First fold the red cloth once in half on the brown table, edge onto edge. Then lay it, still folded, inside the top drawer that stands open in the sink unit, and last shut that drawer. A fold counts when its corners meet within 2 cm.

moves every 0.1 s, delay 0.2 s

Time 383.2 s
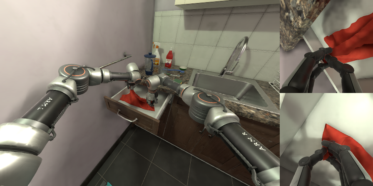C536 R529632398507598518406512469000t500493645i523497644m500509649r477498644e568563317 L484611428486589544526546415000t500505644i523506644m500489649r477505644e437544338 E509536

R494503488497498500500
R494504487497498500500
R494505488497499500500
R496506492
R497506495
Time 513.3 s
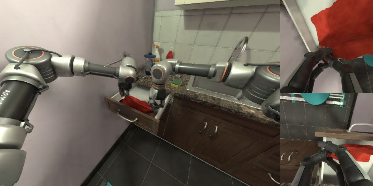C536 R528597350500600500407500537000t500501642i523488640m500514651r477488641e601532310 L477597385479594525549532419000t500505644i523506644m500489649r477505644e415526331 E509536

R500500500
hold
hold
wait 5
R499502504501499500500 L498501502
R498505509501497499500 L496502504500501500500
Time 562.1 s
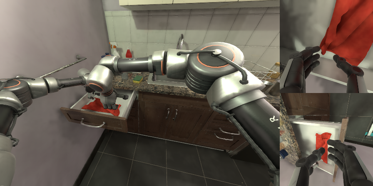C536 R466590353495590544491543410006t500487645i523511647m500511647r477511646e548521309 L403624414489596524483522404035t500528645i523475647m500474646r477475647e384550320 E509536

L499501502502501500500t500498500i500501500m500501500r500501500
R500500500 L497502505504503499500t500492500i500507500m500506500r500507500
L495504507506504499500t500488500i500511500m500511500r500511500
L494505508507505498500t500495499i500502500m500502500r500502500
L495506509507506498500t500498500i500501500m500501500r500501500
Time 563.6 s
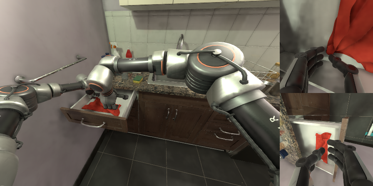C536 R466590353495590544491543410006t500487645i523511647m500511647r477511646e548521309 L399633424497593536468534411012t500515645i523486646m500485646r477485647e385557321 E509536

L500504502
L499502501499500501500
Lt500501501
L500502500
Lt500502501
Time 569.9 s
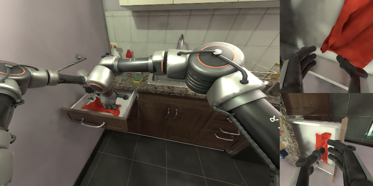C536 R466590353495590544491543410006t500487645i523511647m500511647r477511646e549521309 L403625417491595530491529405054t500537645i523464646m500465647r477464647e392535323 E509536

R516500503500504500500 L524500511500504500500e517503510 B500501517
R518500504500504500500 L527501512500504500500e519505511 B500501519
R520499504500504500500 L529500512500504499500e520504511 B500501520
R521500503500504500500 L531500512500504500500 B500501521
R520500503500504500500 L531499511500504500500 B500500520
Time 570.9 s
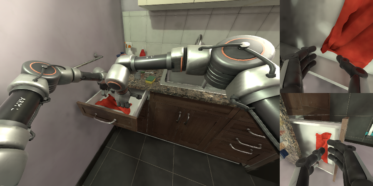C536 R485590356501590544478543413006t500487645i523511647m500511647r477511646e562518310 L430625428496595530478528407054t500537645i523464646m500465647r477464647e411540333 E509536

R504500500500501500500 L505499502
hold
R499500500500500500500
hold
hold
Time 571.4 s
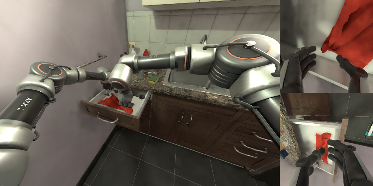C536 R488590356502590544477543413006t500487645i523511647m500511647r477511646e564517310 L434625430496595530477528407054t500537645i523464646m500465647r477464647e414541334 E509536

L499500495498501500500t500498500i500502500m500502500r500502500
L498501489497502500500t500492500i500507500m500508500r500508500e489501497
L496502485496502499500t500488500i500512500m500512500r500512500e483503495
L495502482495503499500t500488500i500512500m500512500r500512500e480505494
L495502480494503499500t500488500i500512500m500512500r500512500e480505493
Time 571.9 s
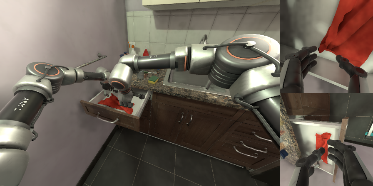C536 R488590356502590544477543413006t500487645i523511647m500511647r477511646e564517310 L433625425497596526475525406043t500532645i523470646m500471647r477470647e410541333 E509536

L495502479493503499500t500488500i500512500m500511500r500512500e481507493
L495502479493503499500t500496499i500501500m500502500r500502500e483507494
L495503480494504500500t500499500i500501500m500502500r500502500
L496506481494503499500t500499500i500501500m500501500r500501500
L496507484494503499500t500494499i500504499m500504499r500504499
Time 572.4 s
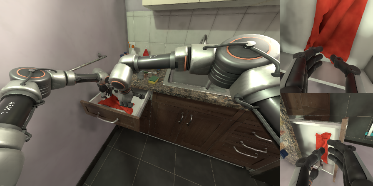C536 R488590356502590544477543413006t500487645i523511647m500511647r477511646e564517310 L431626415499599517470516406020t500520645i523481646m500482647r477482647e401543330 E509536

L497509488495502499500t500498500i500502500m500502500r500502500
L497511491496502499500t500499500
L498511494497501499500t500495498i500503499m500503499r500503499
L499510496498501499500t500500501i500499500m500501500r500501500
L500510498498500500500t500495498i500502499m500503499r500503499
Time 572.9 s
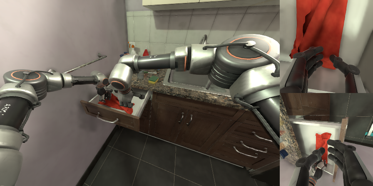C536 R488590356502590544477543413006t500487645i523511647m500511647r477511646e564517310 L429632407502600507466508406015t500517644i523483646m500485647r477484647e397546328 E509536

L500509499t500492497i500504499m500504499r500504499
L500507500499500500500t500489495i500506498m500506498r500506498
L499505500t500491497i500505499
L500503500t500496499
Lt500500501m500501500r500501500
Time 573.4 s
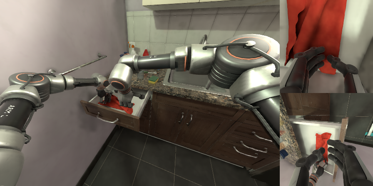C536 R488590356502590544477543413006t500487645i523511647m500511647r477511646e564517310 L429636407502600505466505406000t500507641i523488644m500490645r477490645e398548328 E509536

Lt500503502i500499501m500500501r500499501
Lt500504502m500499501
Lt500504502i500498501r500498501
Lt500504502m500499501
Li500499501r500499501
Lt500503502i500499501m500499501r500499501
L500500499
L501501497
L503501494
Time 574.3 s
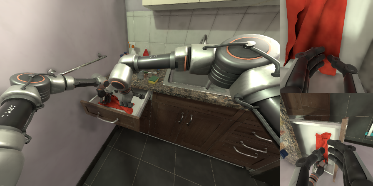C536 R488590356502590544477543413006t500487645i523511647m500511647r477511646e564518310 L429636407502600505466506406005t500512644i523487646m500489646r477489646e398548329 E509536

L505501492
L505501491
L506501491
L506501490
L506501490e497494498
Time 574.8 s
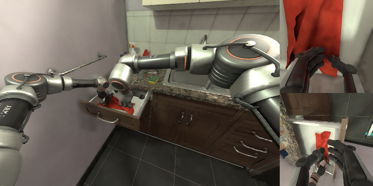C536 R488590356502590544477543413006t500487645i523511647m500511647r477511646e564518310 L431636403502600505466506406005t500511644i523487646m500489647r477488646e396547327 E509536

L505501490
L506501491
L505501492
L504501493
L503501495
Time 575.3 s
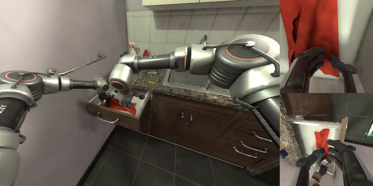C536 R488590356502590544477543413006t500487645i523511647m500511647r477511646e564518310 L434636398502600505466506406005t500511644i523487646m500489647r477488646e394545326 E509536

hold
hold
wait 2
L500499500
L500497500t500504501i500499500m500498500r500498500
L500497500t500505500i500498500m500496500r500496500
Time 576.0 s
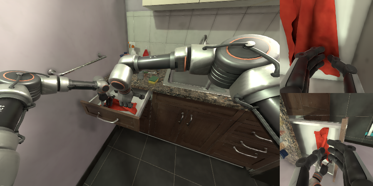C536 R488590356502590544477543413006t500487645i523511647m500511647r477511646e564518310 L435636396502600505466505406005t500512644i523487646m500489647r477488646e393545325 E509536

Lt500505500i500497500m500495500
hold
hold
hold
hold
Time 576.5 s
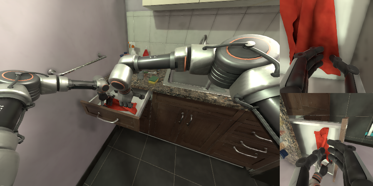C536 R488590356502590544477543413006t500487645i523511647m500511647r477511646e564518310 L435635396502600505466506406015t500517645i523484646m500484647r477485646e393544325 E509536

L500496502500499501500t500503500i500497500m500497500r500496500
L500492504501498501500t500509500i500492500m500492500r500491500
L501490505502497500500t500514500i500486500m500486500r500486500
L502489507502495500500t500513500r500488500
L503488511502491500500
L504489515503487500500
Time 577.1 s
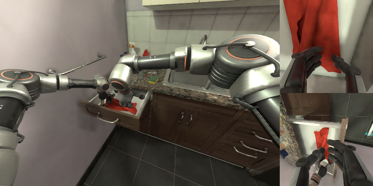C536 R488590356502590544477543413006t500487645i523511647m500511647r477511646e564518310 L435632398501600507469507405033t500526645i523475647m500475647r477475646e393543325 E509536

L504490517503484500500t500502500
L504491519503482500500e515496507
L504494520504480500500e517496508
L503495520504479499500e516497507
L503496519504480499500e515500507
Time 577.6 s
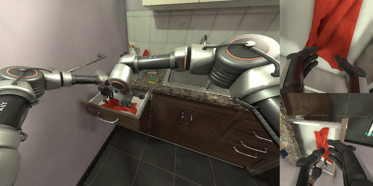C536 R488590356502590544477543413006t500487645i523511647m500511647r477511646e564518310 L437627406499599511493511401045t500532645i523470647m500470647r477470646e398541328 E509536

L502498518504480499500
L502500517504481499500
L502500515503483498500
L501500512503485499500
L501500509502488499500
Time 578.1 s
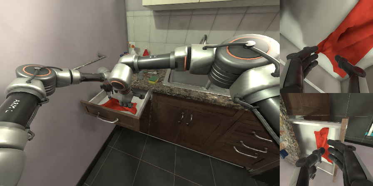C536 R488590356502590544477543413006t500487645i523511647m500511647r477511646e564518310 L439625417495598517534518408045t500532645i523470647m500470647r477470646e408542332 E509536

L501500505
L500500502501499500500
hold
hold
L499500501500505501500t500497500i500503500m500503500r500502500
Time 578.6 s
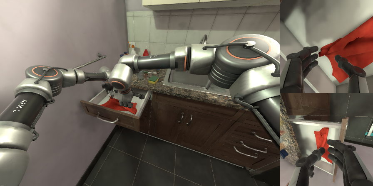C536 R488590356502590544477543413006t500487645i523511647m500511647r477511646e564518310 L439625420494598519547519414045t500532645i523470647m500470647r477470646e410543333 E509536

L498500503500512502500t500492500i500508500m500508500r500508500
L497500504500517503500t500488500i500512500m500512500r500512500
L497500505500520503500t500498500i500501500m500501500r500501500e502501502
L497500505500522504500t500494498i500503499m500503499r500502499
L496500505500524504500t500497500i500503500m500504500r500503500
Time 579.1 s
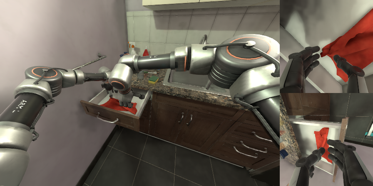C536 R488590356502590544477543413006t500487645i523511647m500511647r477511646e564517310 L438625422495598520528521406030t500525645i523478647m500478647r477477647e410544333 E509536

L495500506500524504500t500497500i500502500m500503500r500502500
L496501506500524504500t500494499i500503500m500504500r500504500
L498502506500525504500t500498500i500503500
L499501507500525504500t500498500i500502500r500502500e503504500
L499502506500524504500t500494498i500504499m500505499r500504499e505503502
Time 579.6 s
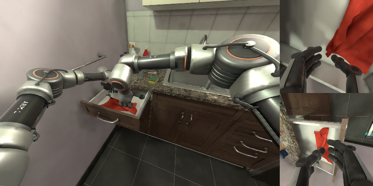C536 R488590356502590544477543413006t500487645i523511647m500511647r477511646e564518310 L436625424497598522488521403024t500521644i523479646m500480647r477479646e410546333 E509536

L499503506501522503500t500501500i500500501m500501500r500499500e503503501
L499504506501518502500t500496499i500503499m500503499r500502499e503506502
L498505506501515502500t500502502i500500501m500499501r500500501
L498507505501510502500t500499500i500501499m500501500r500501500
L499509503500505501500t500495499i500503500m500502500r500503500
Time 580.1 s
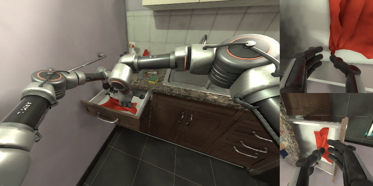C536 R488590356502590544477543413006t500487645i523511647m500511647r477511646e564517310 L435626428500597523447520417017t500518643i523482647m500483646r477481646e412549334 E509536

L499509503500502500500t500502500i500499500m500499500r500500501
L498509503t500502501
L498509503
L498509503
L498508502
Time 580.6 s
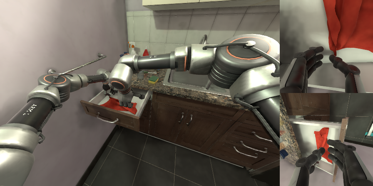C536 R488590356502590544477543413006t500487645i523511647m500511647r477511646e564517310 L434632430501597523439519423017t500518644i523483646m500483646r477482647e415554335 E509536

L499507502r500500499
L500505502t500501500
L500505501
hold
hold
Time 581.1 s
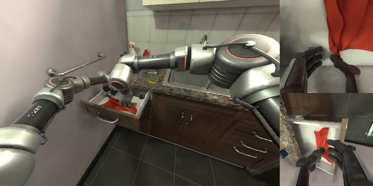C536 R488590356502590544477543413006t500487645i523511647m500511647r477511646e564517310 L434635431501597523439519423019t500519645i523482646m500482646r477482646e417557336 E509536

hold
L500500501t500508501i500494500m500494500r500494500
L500497502t500516500i500488500m500488500r500489500
L499495502t500522500i500485500m500485500r500485500
L499493502t500516500m500488500
L499491501501499500500t500507500
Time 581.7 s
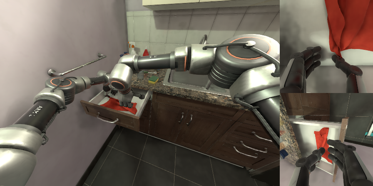C536 R488590356502590544477543413006t500487645i523511647m500511647r477511646e564517310 L434634432501597524439519423039t500530645i523473647m500473647r477473646e417557336 E509536

L500490500501498499500t500501500
L500489498501496498500t500498500
L500489497500494498500
L500491494499492498500e494488498
L500492491498490498500
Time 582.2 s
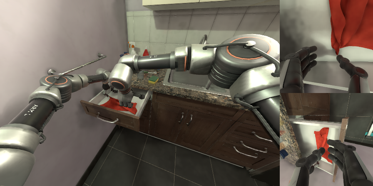C536 R488590356502590544477543413006t500487645i523511647m500511647r477511646e564517310 L433629431502597525444522420053t500537645i523466647m500466647r477466646e414553335 E509536

L500494489497487498500
L500496487495486498500
L500498487494486498500
L500498488495486498500
L500498490495488499500
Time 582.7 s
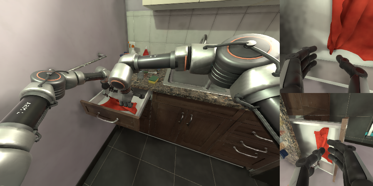C536 R488589356502590544477543413006t500487645i523511647m500511647r477511646e564517310 L434626425500598519465517408052t500536645i523466646m500466647r477466646e411548334 E509536

L500498491496491499500
L501499495498495499500
L500500498499498500500
hold
hold
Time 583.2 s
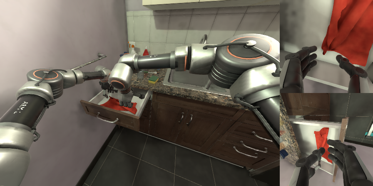C536 R488590356502590544477543413006t500487645i523511647m500511647r477511646e564517310 L434625421499599513479513403052t500536645i523466646m500466647r477466646e410547334 E509536

L499501498499499500500t500497500i500503500m500503500r500502500
L496501495498498499500t500495500i500505500m500505500r500505500
L495502492497498499500
L495503491497498500500t500495500i500505500m500505500r500505500
L495505492497497500500t500495500i500505500m500505500r500505500
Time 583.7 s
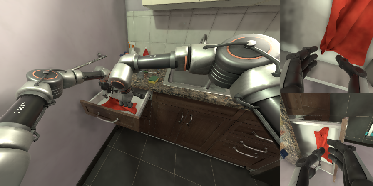C536 R488590356502590544477543413006t500487645i523511647m500511647r477511646e564517310 L432626419500599511481510402045t500533645i523470647m500470647r477469646e409547333 E509536

L496506494497497499500t500495500
L498507497497498499500t500497499i500502500m500502500r500501500
L500508499497499500500t500498500i500501500m500501500r500501500
L502508502t500496499i500502500m500502500r500501500
L502507504499500501500t500492498i500504499m500504499r500504499
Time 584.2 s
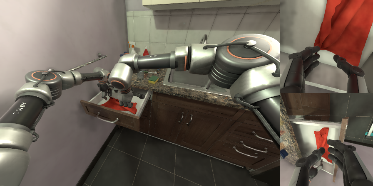C536 R488590356502590544477543413006t500487645i523511647m500511647r477511646e564517310 L431628417500600506485506401036t500528645i523474647m500474647r477474646e408548333 E509536

L502507505499500501500t500499500i500501500m500501500r500501500
L503507505499500500500
L503507505499500500500
L503507505
L502506504i500499500m500499500
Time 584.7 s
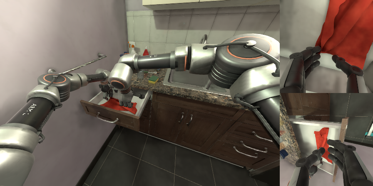C536 R488590356502590544477543413006t500487645i523511647m500511647r477511646e564517310 L432632419500600503486503401031t500525644i523476646m500476646r477475646e414552335 E509536

L502506503
L501505503
L501503502
hold
hold
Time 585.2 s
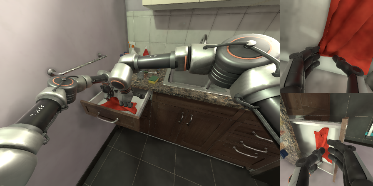C536 R488590356502590544477543413006t500487645i523511647m500511647r477511646e564517310 L433636421499600503486503401033t500526644i523475646m500475646r477475646e420556337 E509536

L500501500499500500500
Lt500501500
hold
hold
Lt500501500
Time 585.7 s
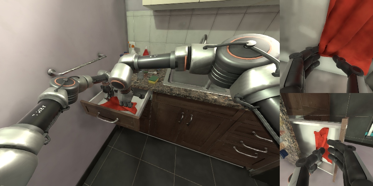C536 R488590356502590544477543413006t500487645i523511647m500511647r477511646e564517310 L433636421499600502486502401033t500526644i523475646m500475646r477475646e421557337 E509536

Lt500498500i500503500m500503500r500502500
L500501499499500501500t500496500i500505500m500504500r500504500
L499501498498500501500
L499501498498500501500t500496500i500505500m500504500r500504500
L500501498t500496500i500504500m500504500r500504500e501496499
L500501497
L499501497t500496499m500501500
L500501498t500492498i500504499m500504499r500504499
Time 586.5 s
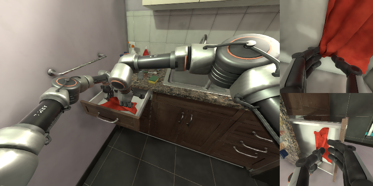C536 R488590356502590544477543413006t500487645i523511647m500511647r477511646e564518310 L433636420498600500486500401023t500521644i523482646m500481646r477481646e422557337 E509536

L500501499t500488496i500506498m500506498r500506498
Li500506498m500506499
Li500505499r500504499
Lt500498500r500502500
Lt500502502i500501501m500500501r500500501
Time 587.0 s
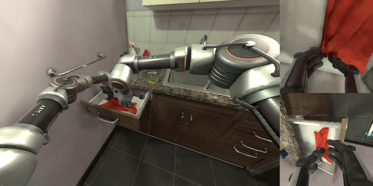C536 R488590356502590544477543413006t500487645i523511647m500511647r477511646e564518310 L433637419498600500486500401008t500512642i523487645m500486645r477486645e421556337 E509536

Lt500504502i500499501m500499501r500499501
Lt500504502
Lt500504502i500499501m500499501r500499501
hold
Li500499501
Lt500502501
L500500501i500499500m500498501r500499500
